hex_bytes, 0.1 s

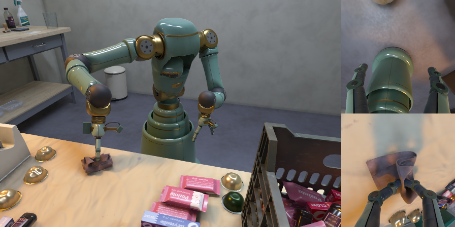R -201 405 480, -3 90 -43, 33 -40 -85, 0, tips 0 1 95, 0 11 96. L 142 522 756, 0 100 0, -86 0 -51, 83, tips 0 50 96, 0 -49 97. Camera 1165, 0 48 88, 100 -1 0

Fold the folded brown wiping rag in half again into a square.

8077F97F680C7EA834FFF800800800800800800800800800800800800000800800800800800800
